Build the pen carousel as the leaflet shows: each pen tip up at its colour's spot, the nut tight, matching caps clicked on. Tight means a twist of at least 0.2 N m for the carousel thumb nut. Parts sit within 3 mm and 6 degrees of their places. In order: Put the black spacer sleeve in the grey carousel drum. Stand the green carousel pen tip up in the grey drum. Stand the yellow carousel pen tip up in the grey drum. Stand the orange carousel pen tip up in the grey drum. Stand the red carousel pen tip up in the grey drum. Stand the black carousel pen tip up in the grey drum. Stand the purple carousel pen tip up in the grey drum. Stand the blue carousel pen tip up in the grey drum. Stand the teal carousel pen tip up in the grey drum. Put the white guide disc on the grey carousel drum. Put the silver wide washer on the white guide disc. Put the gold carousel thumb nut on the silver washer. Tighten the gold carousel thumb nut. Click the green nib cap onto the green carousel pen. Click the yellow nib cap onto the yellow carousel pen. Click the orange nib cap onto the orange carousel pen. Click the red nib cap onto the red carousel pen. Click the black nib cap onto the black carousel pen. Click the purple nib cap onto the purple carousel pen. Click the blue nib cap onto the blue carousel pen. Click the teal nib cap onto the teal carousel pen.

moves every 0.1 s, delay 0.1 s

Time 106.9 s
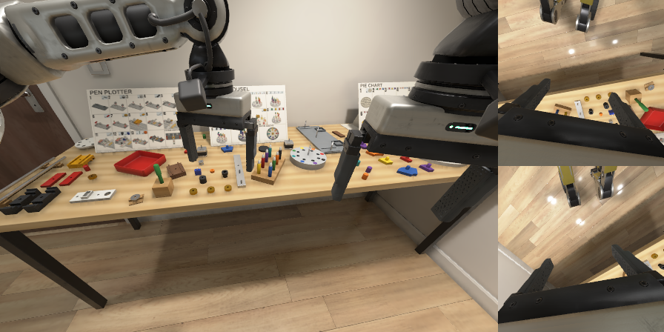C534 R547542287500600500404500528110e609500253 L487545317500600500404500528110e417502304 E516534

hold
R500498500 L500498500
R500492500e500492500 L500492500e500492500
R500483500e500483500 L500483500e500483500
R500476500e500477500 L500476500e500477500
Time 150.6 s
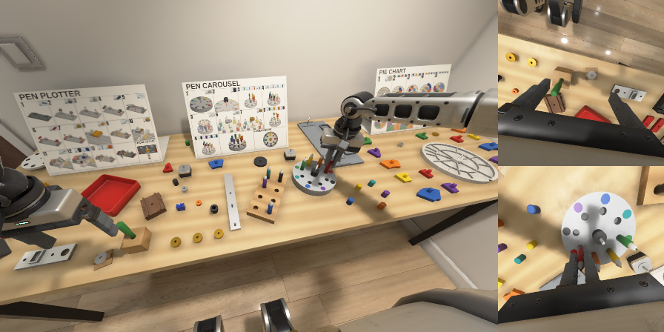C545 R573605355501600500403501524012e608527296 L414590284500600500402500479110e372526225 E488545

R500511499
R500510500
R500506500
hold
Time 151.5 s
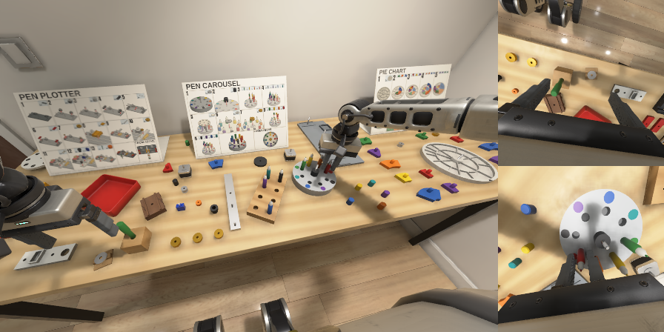C545 R573609355501600500403500524022e607529296 L414590284500600500402500479110e372526225 E488545

R500498500
R500490500
R499478500
R495467499
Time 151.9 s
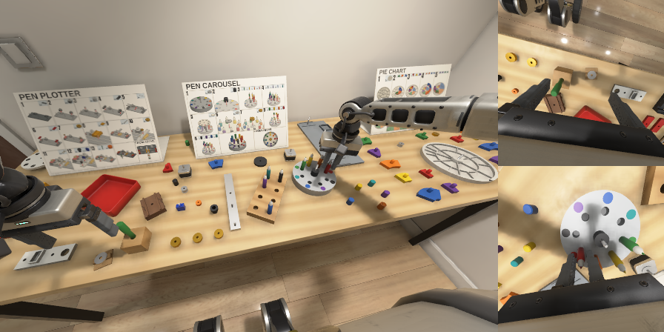C545 R573605354500600500403500524021e608527295 L414590284500600500402500479110e372526225 E488545

R489462498e500483498
R473473495
R458488492
R450497490
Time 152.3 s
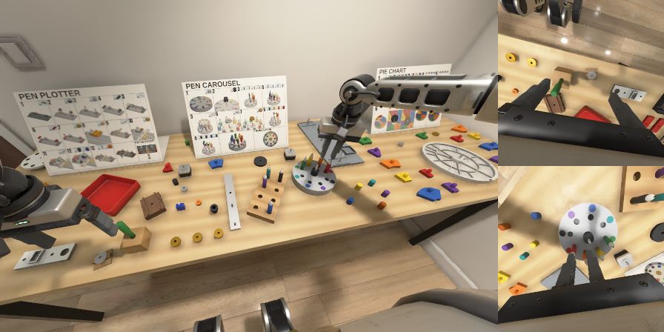C545 R565594353500600501403500524021e607522295 L414589284500600500402500479110e372526225 E488545

R449499490499500501508
R449499489
R450500490
R454502491e473496517
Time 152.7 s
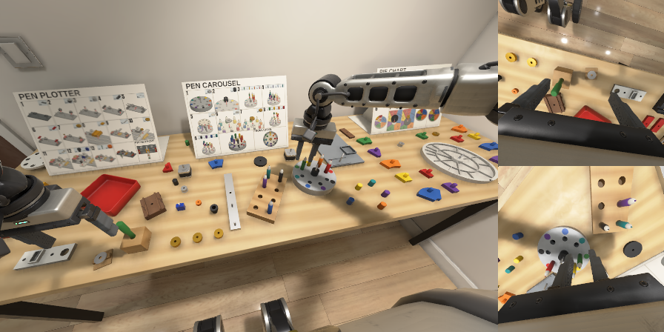C545 R541593348500600500403500524029e596521304 L414589284500600500402500479110e372526225 E488545

R461505492
R476509495
R489512498
R498508500
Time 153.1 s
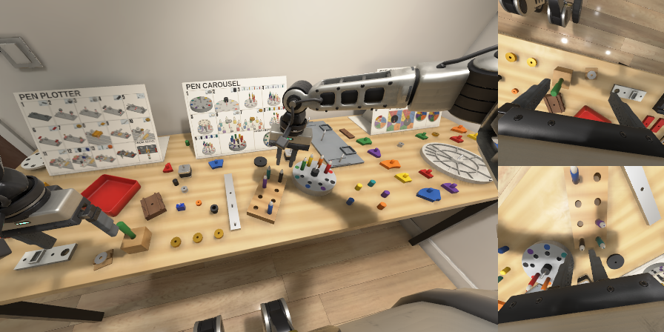C545 R530596346500600500403500524029e589521308 L414590284500600500402500479110e373526225 E488545

R500503500
R500500500
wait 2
R500510500
R500520500
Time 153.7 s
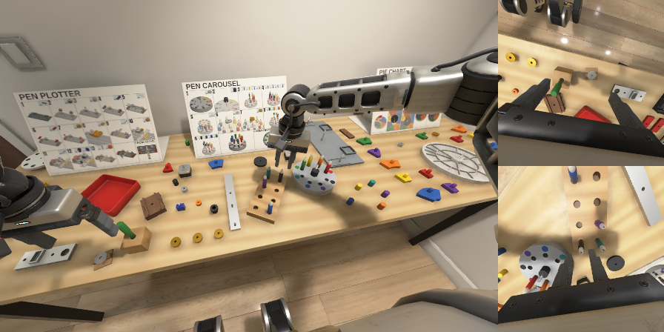C545 R530597346500600500403500524029e588522309 L414590284500600500402500479110e372526225 E488545

R500527500
R500527500
R500522500
R500514500
